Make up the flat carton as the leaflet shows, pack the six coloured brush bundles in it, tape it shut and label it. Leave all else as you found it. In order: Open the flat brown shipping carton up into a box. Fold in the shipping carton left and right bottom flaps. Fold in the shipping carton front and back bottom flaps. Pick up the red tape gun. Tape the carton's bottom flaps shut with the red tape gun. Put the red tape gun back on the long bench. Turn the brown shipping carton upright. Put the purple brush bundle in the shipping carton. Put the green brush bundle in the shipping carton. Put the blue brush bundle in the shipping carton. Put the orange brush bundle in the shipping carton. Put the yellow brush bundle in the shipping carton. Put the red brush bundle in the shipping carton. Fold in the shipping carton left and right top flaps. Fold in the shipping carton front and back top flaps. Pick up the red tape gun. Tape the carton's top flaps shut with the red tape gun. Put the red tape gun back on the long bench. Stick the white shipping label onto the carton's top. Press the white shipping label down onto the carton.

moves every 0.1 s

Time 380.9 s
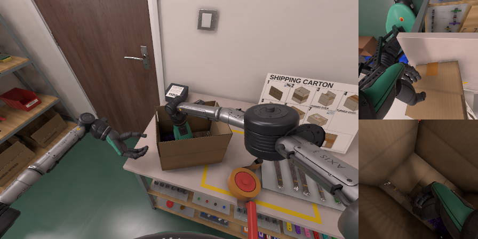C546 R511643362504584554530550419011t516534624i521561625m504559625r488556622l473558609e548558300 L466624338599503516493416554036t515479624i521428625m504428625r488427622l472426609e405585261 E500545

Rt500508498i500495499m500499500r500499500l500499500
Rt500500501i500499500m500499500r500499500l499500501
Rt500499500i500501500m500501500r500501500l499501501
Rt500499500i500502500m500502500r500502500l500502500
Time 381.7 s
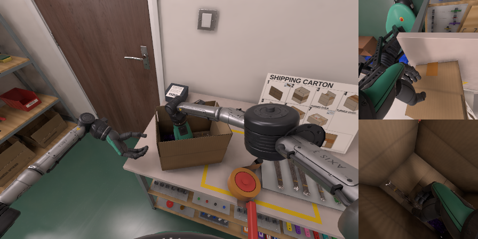C546 R511643362504584554530550419020t516530625i522566625m504563625r488561622l472562610e548558300 L466624338599503516493416554036t515479624i521428625m504428625r488427622l472426609e405585261 E500545

Rt499497500l500508500
hold
Rl500502500
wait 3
R500496499
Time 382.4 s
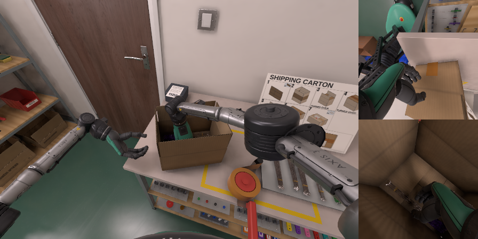C546 R511643362504584554530550419026t515527625i522567626m504567625r488568622l473570610e548558300 L466624338599503516493416554036t515479624i521428625m504428625r488427622l472426609e405585261 E500545

R500491499
R500485499
R500482499
R501477498
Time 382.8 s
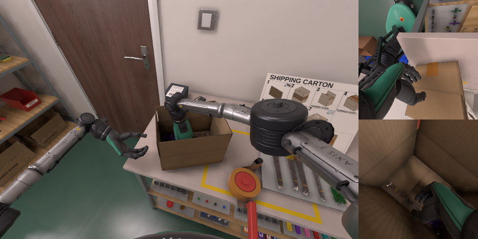C546 R511638362504584554530550419025t515527625i522567626m504567625r488568622l473570610e552555301 L466624338599503516493416554036t515479624i521428625m504428625r488427622l472426609e405585261 E500545

R501473498
R501467498
R500462498
R500459498
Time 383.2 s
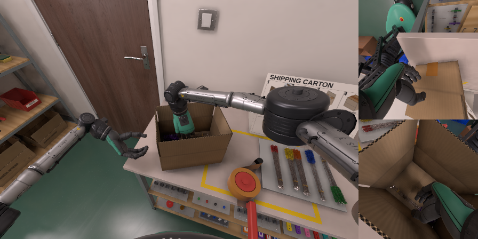C546 R511625361504584554530550419025t515527625i522567626m504567625r488568622l473570610e558549303 L466624338599503516493416554036t515479624i521428625m504428625r488427622l472426609e405585261 E500545

R500458498
R500455497
R501453497
R500453498
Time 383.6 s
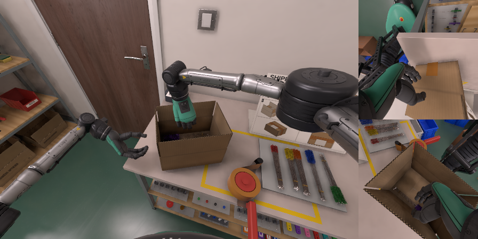C546 R511606360504584554530550419025t515527625i522567626m504567625r488568622l473570610e563540304 L466624338599503516493416554036t515479624i521428625m504428625r488427622l472426609e405585261 E500545

R500457498
R499472498
hold
hold
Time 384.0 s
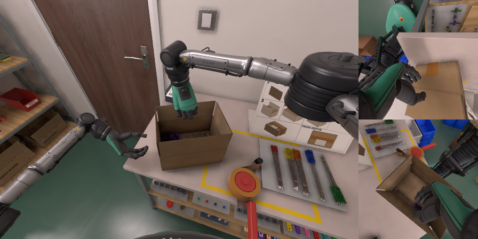C546 R511594359504584554530550419025t515527625i522567626m504567625r488568622l473570610e564535305 L466624338599503516493416554036t515479624i521428625m504428625r488427622l472426609e405585261 E500545

hold
R506494498499498499500t500498500i499502500m500502501r500502500l500502500
R513488495498496498500t500494500i499506500m500506501r500506500l500506500
R529486490498495498500m500506500
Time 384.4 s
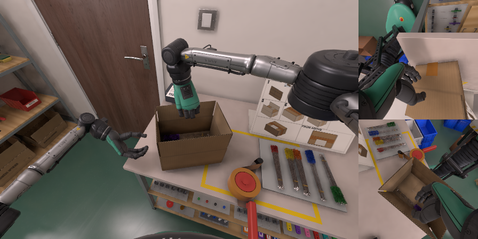C546 R514592358504585553533549419029t515525625i521570626m504569626r488570622l473572610e566533304 L466624338599503516493416554036t515479624i521428625m504428625r488427622l472426609e405585260 E500545

R543489487497494498500i500504500
R554492485496493497500
R556496484496493497500
R554499484496492497500
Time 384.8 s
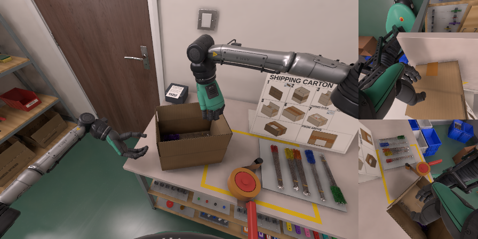C546 R533589352502587549542544421037t515521625i521573626m504573625r488574622l473576610e585531300 L465624338599503516493416554036t515479624i521428625m504428625r488427622l472426609e405585261 E500545

R551501484495491496500
R548502485494490496500
R546503485494490496500
R545504486495490496500
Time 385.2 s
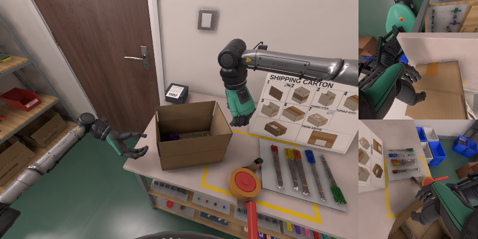C546 R553589346499590543555536425037t515521625i521573626m504573625r488574622l473576610e600530291 L466624338599503516493416554036t515479624i521428625m504428625r488427622l472426609e405585261 E500545

R545505486495490495500
R545505485494490496500e526496476
R545506485494490496500
R544507486495490496500
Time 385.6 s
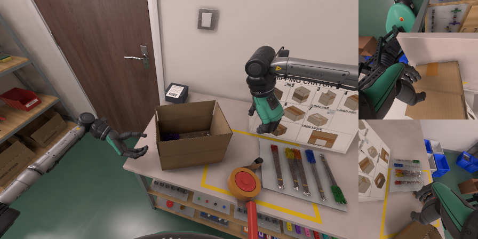C546 R572591339498593536568528432037t515521625i521573626m504573625r488574622l473576610e612529281 L466623338599503516493416554036t515479624i521428625m504428625r488427622l472426609e404584260 E500545

R543507487495490496500
R543507487495490496500
R543506487495491496500
R543508486496492496500
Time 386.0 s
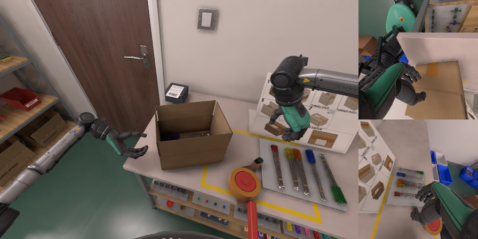C546 R590594334499596529578519441037t515521625i521573626m504573625r488574622l473576610e620530269 L466623338599503516493416554036t515479624i521428625m504428625r488427622l472426609e404584260 E500545

R543510486496493496500
R545512485496493497500e513501471
R546513485496493497500
R546514485497493497500
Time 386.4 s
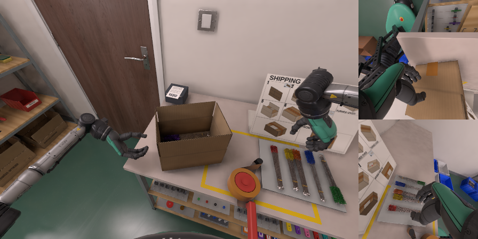C546 R609601328500597524585513449037t515521625i521573626m504573625r488574622l473576610e626532257 L466624338599503516493416554036t515479624i521428625m504428625r488427622l472426609e405585261 E500545

R544517485497493497500
R542517486497493497500
R540517487497493497500
R538518488497493497500
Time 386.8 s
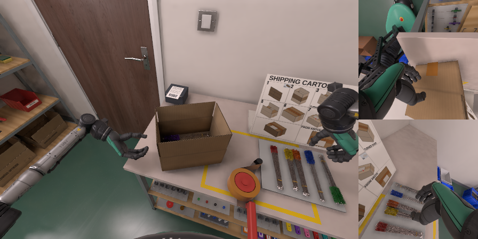C546 R627608322501598519590507458037t515521625i521573626m504573625r488574622l473576610e629534247 L466625338599503516493416554036t515479624i521428625m504428625r488427622l472426609e405585261 E500545

R536519488496493497500
R532519490496493497500
R528519492497493497500
R524520493498495498500
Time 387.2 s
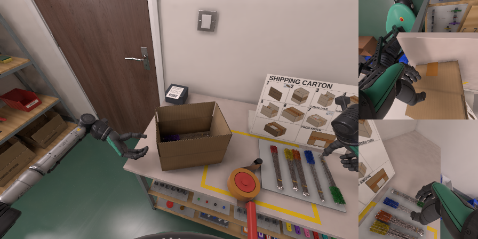C546 R641616318503599514594502467037t515521625i521573626m504573625r488574622l473576610e630535242 L466625338599503516493416554036t515479624i521428625m504428625r488427622l472426609e405585261 E500545

R522520493499497498500
R519520494499498499500
R518520495500498499500
R516521495
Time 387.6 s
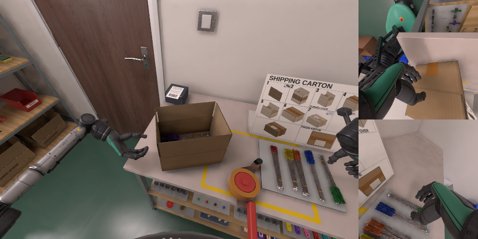C546 R649625315504599513596500471037t515521625i521573626m504573625r488574622l473576610e630536242 L466625338599503516493416554036t515479624i521428625m504428625r488427622l472426609e405585261 E500545

R514521495499499499500
R511521496499499499500
R508519498
R505512499500499500500
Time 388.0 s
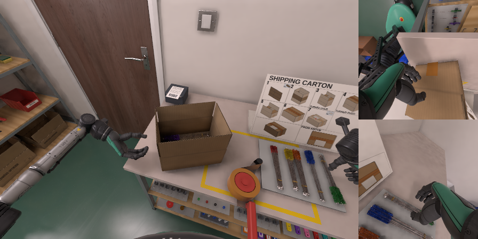C546 R654634314505599512596499472037t515521625i521573626m504573625r488574622l473576610e629538245 L466625338599503516493416554036t515479624i521428625m504428625r488427622l472426609e405585261 E500545

hold
R500500499
hold
R500501500
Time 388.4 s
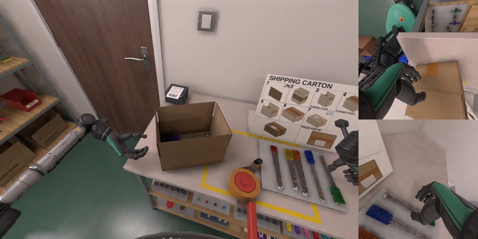C546 R655635313505599512596499473037t515521625i521573626m504573625r488574622l473576610e629538245 L466625338599503516493416554036t515479624i521428625m504428625r488427622l472426609e405585261 E500545

R501508502500500499500
R501515503
R501517503500500499500
R500515502500500499500e497503514
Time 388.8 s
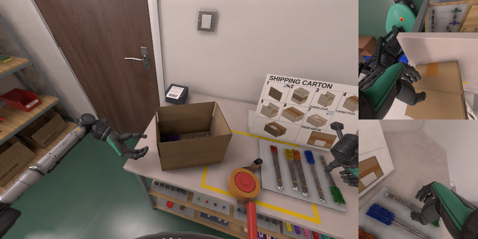C546 R655640314506599512596498473037t515521625i521573626m504573625r488574622l473576610e628540249 L466625338599503516493416554036t515479624i521428625m504428625r488427622l472426609e405585261 E500545

R499513501
R500510501500500499500
R500508499
R500506500
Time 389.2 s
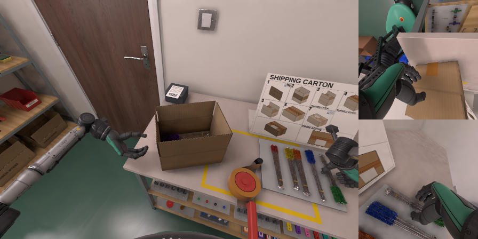C546 R655644315507599511596496473037t515521625i521573626m504573625r488574622l473576610e627540253 L466624338599503517493416554036t515479624i521428625m504428625r488427622l472426609e405584261 E500545

R500504500
hold
hold
Rt501507500i500494500m500495500r500494500l500497500
hold
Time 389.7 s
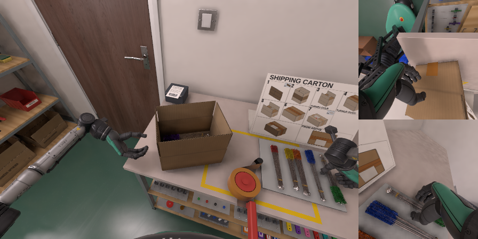C546 R655645315507599512596497473036t514521625i521572626m504572625r488573622l473575610e627540254 L466624338599503516493416554036t515479624i521428625m504428625r488427622l472426609e405585261 E500545

Ri500494500m500495500r500494500l500497500
Rt500506500i500494500m500495500r500494499l500496500
Rt500506500i500494500m500495500r500494500l500496500
Ri500494500m500495500r500494500l500495500
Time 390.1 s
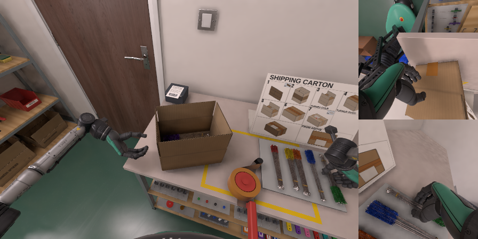C546 R655645315507599512596497473021t515529625i521564626m504565625r488564622l473571610e627540254 L466624338599503516493416554036t515479624i521428625m504428625r488427622l472426609e405585261 E500545

Rt500506500i500494500m500495500r500495500l500495500
Rt500506500i500494500m500495500r500494500l500495500
Rt500502499i500499499m500495500r500494500l500494500
Rm500495500r500500499l500494500
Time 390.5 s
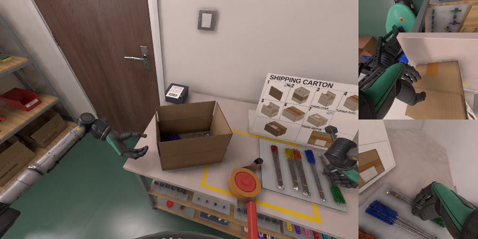C546 R655645315507599512596497473015t515530626i521560626m504560626r488559623l473564610e627540254 L466624338599503516493416554036t515479624i521428625m504428625r488427622l472426609e405585261 E500545

Rt500511497i500494498m500499499r500497499l500491500
Rt501518495i500490498m500499499
Rt501523493i500488497m500498498r500498499
Rr500497499
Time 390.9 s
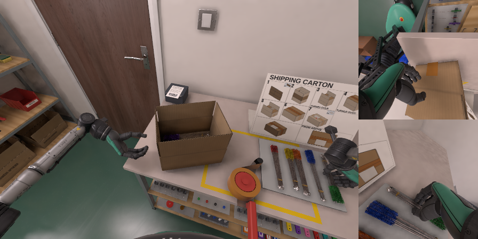C546 R655645315507599511596496473013t516532625i521560626m504560625r487558622l473556610e627540254 L466624338599503516493416554036t515479624i521428625m504428625r488427622l472426609e405585261 E500545

Ri499488496m500496498
R500499500
R500496500
R500493500
R500489500
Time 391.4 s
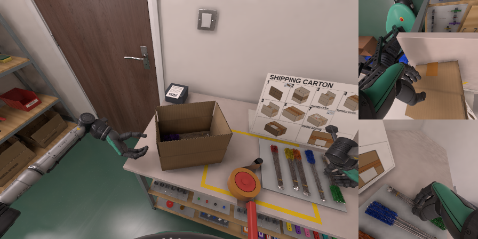C546 R655643314507599511596496473013t516532625i521560626m504560625r487558622l473555610e627540253 L466624338599503516493416554036t515479624i521428625m504428625r488427622l472426609e405585261 E500545

R501487501
R501486501
R500484501
R500482499
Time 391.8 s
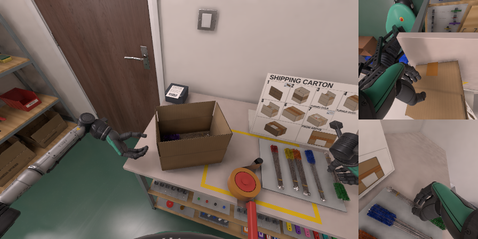C546 R655638315507599511596497473013t516532625i521560626m504560625r487558622l473555610e628538249 L466624338599503516493416554036t515479624i521428625m504428625r488427622l472426609e405585261 E500545

R500485499
R500492500
hold
Rt500520494r501496498
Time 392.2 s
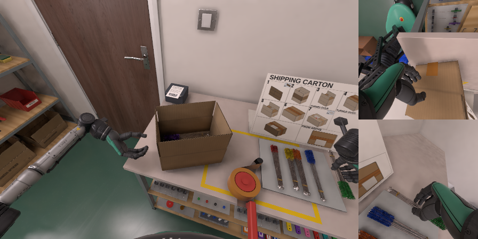C546 R655634315507599511596497473013t516532625i521560626m504560625r487558622l473555610e629537247 L466624338599503516493416554036t515479624i521428625m504428625r488427622l472426609e405585261 E500545

hold
hold
R495487501499497501500
R489475502499494502500t500520493i499487496m500497499r500498499
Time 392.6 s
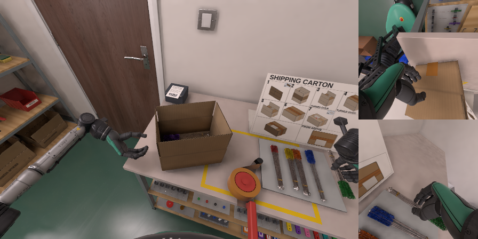C546 R654632315506599511597497474013t516532625i521560626m504560625r488558621l473555610e629537246 L466624338599503516493416554036t515479624i521428625m504428625r488427622l472426609e405585260 E500545

R485469503499493502500
R483471502499493502500
R482472503499494502500
R482474503498493502500
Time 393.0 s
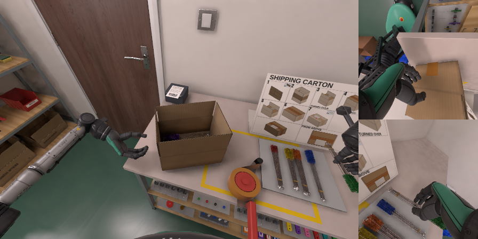C546 R648620316503599510599499484013t516532625i521560627m504560625r487558621l473555610e630535239 L466624338599503516493416554036t515479624i521428625m504428625r488427622l472426609e405585261 E500545

R480476504498490503500
R478477504497487504500
R477477504497485505500
R476478504497484505500
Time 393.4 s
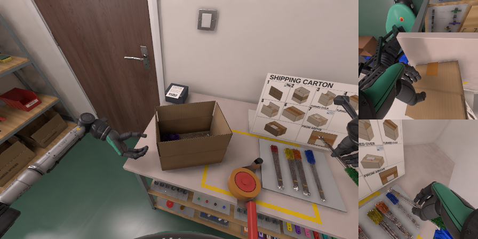C546 R638610317496600506600504501013t516532625i521560627m504560625r487558621l473555610e630534234 L466624338599503516493416554036t515479624i521428625m504428625r488427622l472426609e405585261 E500545

R473479505497483505500
R472479506497483505500
R470480506497483505500
R469482506497483505500
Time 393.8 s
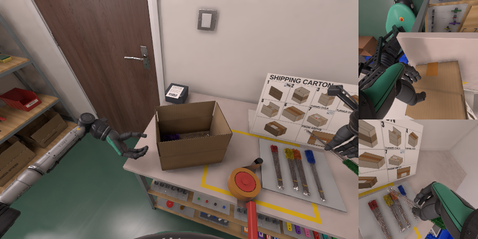C546 R626601319488599500596511525013t516532625i521560627m504560625r487558621l473555610e630534232 L466624338599503516493416554036t515479624i521428625m504428625r488427622l472426609e405585261 E500545

R467483506497483505500t499519493i499486495
R465485506496484505500
R465486507496484505500
R467487507497483505500
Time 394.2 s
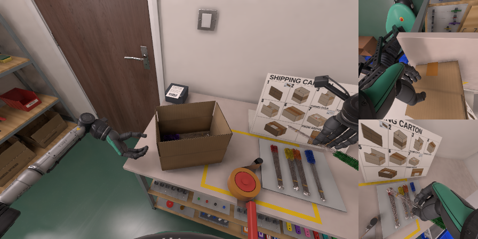C546 R612595322483598491587519546013t515532625i521560626m504560625r487559621l473555610e630533235 L466624338599503516493416554036t515479624i521428625m504428625r488427622l472426609e405585261 E500545

R466489507497483505500
R465491507497483505500
R464492507497484505500
R463492507497484505500
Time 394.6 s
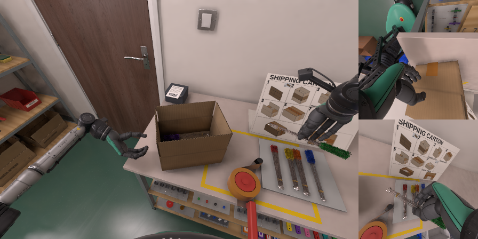C546 R598591324480596483572527565013t515532625i521560626m504560625r487559621l473555610e630532240 L466624338599503516493416554036t515479624i521428625m504428625r488427622l472426609e405585261 E500545

R461492507497483505500
R460492507497483505500e496493522
R460492507497483506500 Le503500500
R460492507497483506500e494491525 Le501501500
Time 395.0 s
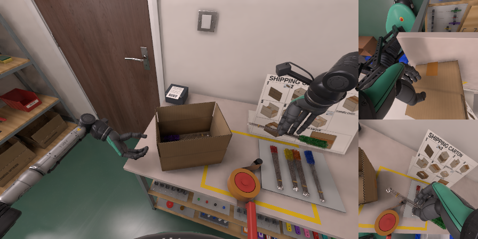C546 R581588327478594473552534578013t515532625i521560626m504560625r487559621l473555610e628531250 L466624338599503516493416554036t515479624i521428625m504428625r488427622l472426609e405585261 E500545

R461496507496484505500
R461494508497484505500
R460496507497483505500
R460497507497483505500
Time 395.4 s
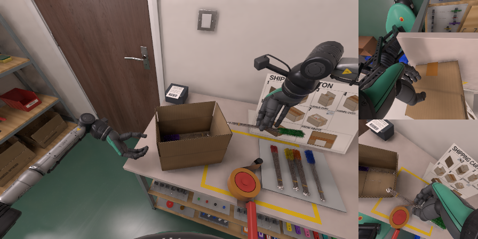C546 R564586329480591463529542586013t515532625i521560626m504560625r487559621l473555610e624528261 L466624338599503517493416554036t515479624i521428625m504428625r488427622l472426609e405585261 E500545

R461498507497484505500
R462499506497484505500
R463500506498487504500
R464501507499490503500e483496525
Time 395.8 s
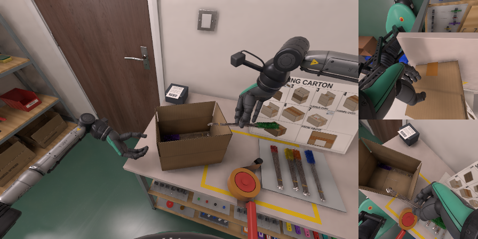C546 R548585331483588455507547588013t515532625i521560626m504560625r487559621l473555610e618527273 L466624338599503517494416554036t515479624i521428625m504428625r488427622l472426609e405585261 E500545

R465502506499492503500
R465502506499492503500
R466504505498492502500
R466504506499492502500
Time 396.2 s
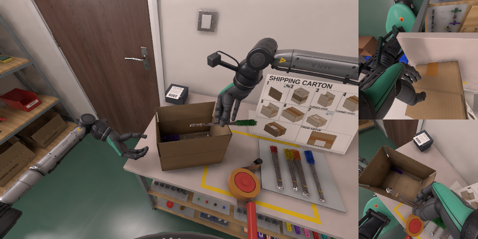C546 R534587334486586451494549587013t515532625i521560626m504560625r487559621l473555610e610527283 L466625338599503516493416554036t515479624i521428625m504428625r488427622l472426609e405585261 E500545

R466505506499492503500
R465505506499493503500
R466505506499493502500
R469506505499493502500e477502517
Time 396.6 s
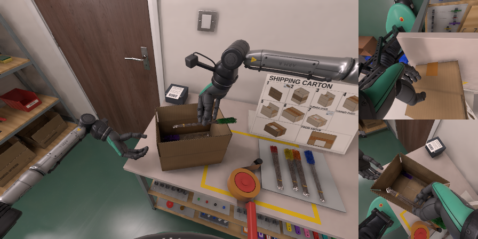C546 R520589336489585448483550585013t515532625i521560626m504560625r487559621l473555610e600529292 L466625338599503516493416554036t515479624i521428625m504428625r488427622l472426609e405585261 E500545

R480504503500495502500
hold
hold
hold
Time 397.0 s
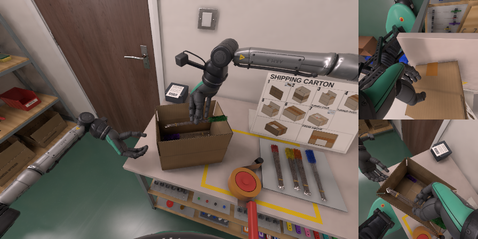C546 R515589337490584447478550584013t515532625i521560626m504560625r487559621l473555610e596528294 L465623338599503517493416554036t515479624i521428625m504428625r488427622l472426609e405585260 E500545

hold
hold
R499513499
R498527498
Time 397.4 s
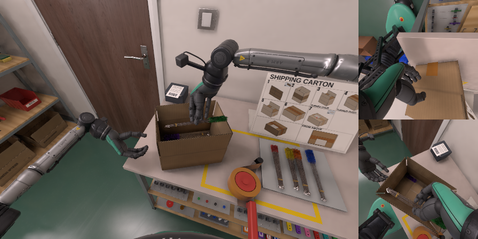C546 R515590337490584447478550584013t515532625i521560626m504560625r487559621l473555610e596529294 L466623338599503517493416554036t515479624i521428625m504428625r488427622l472426609e405585260 E500545

R498535497
R499535498
R500537497
R500539497
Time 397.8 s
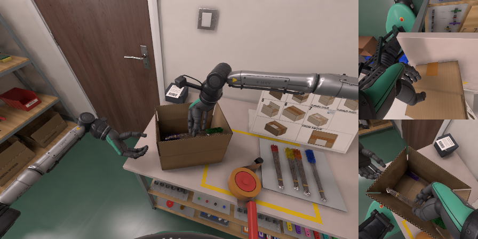C546 R514605336490584447478550584013t515532625i521560626m504560625r487559621l473555610e595535295 L466623338599503516493416554036t515479624i521428625m504428625r488427622l472426609e405585260 E500545

R501541497
R502541498
R501539498e493514501
R501537498
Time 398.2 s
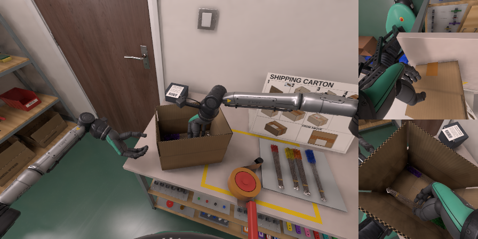C546 R514623335490584447478550584012t515532625i521560626m504560625r487559621l473555610e593543295 L466624338599503517493416554036t515479624i521428625m504428625r488427622l472426609e405585260 E500545

R500534498
R500534498
R499528500
R500523500
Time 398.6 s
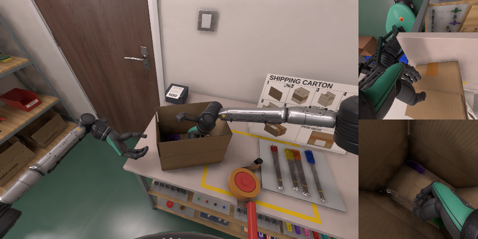C546 R514637335490584447478550584012t515532625i521560626m504560625r487559621l473555610e589549295 L466624338599503516493416554036t515479624i521428625m504428625r488427622l472426609e405585261 E500545

R501517499
R501512499t501519494r501496498
R500507500
R499505500
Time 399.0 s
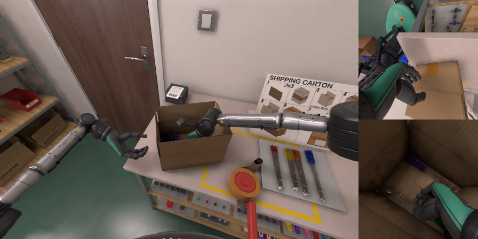C546 R515643334490584447478550584012t515532625i521560626m504560625r488558621l473555610e588552295 L466624338599503516493416554036t515479624i521428625m504428625r488427622l472426609e405585261 E500545

Rr500498499
hold
hold
Rt500514496i500490496r500498499
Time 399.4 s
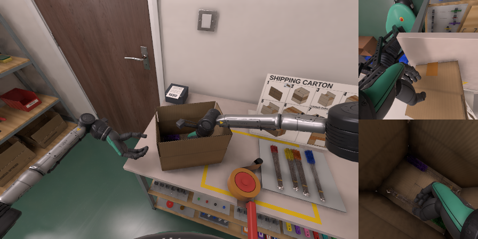C546 R514644334490584447478550584012t515532625i521560626m504560625r488559621l473555610e588553295 L466624338599503516493416554036t515479624i521428625m504428625r488427622l472426609e405585261 E500545

Rt500505499i500496499m500499500r500499500
Rt500499500i500501500m500501500r500501500l500501500
Rt500499500i500502500m500502500l500502500
Rt500499500i500502500m500502500r500502500l500503500
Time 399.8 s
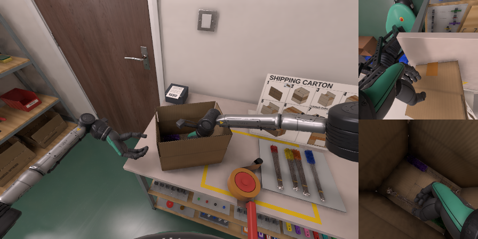C546 R514644334490584447478550584016t515530625i521561626m504561625r487560621l473556610e588552295 L466624338599503516493416554036t515479624i521428625m504428625r488427622l472426609e405585261 E500545

Rt500498500i500503500m500503500r500503500l500503500
Rt500495499i500506500m500506500r500506500l500507500
Rt500494499i500507499m500507500r500507500l500509500
Rt500497499i500505499m500504500
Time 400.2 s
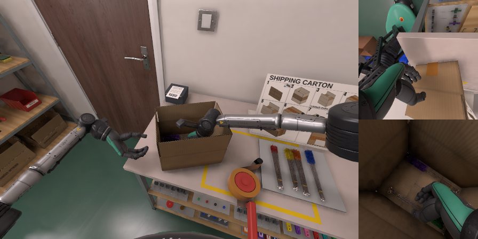C546 R514644334490584447478550584025t515526625i521567626m504567625r487565621l473563610e588552295 L466624338599503516493416554036t515479624i521428625m504428625r488427622l472426609e405585261 E500545

Rr500503500l500508500
Ri501500500
Ri500499500
hold
hold
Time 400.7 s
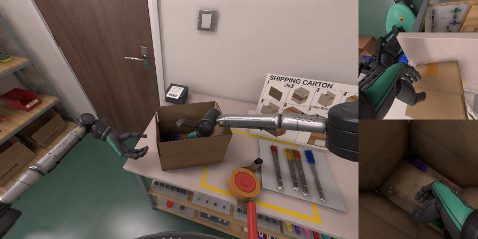C546 R514644334490584447478550584028t515525624i521568625m504568625r487568621l473571610e588552295 L466624338599503516493416554036t515479624i521428625m504428625r488427622l472426609e405585261 E500545

R500495501
R500489501
R500483502
R501480501
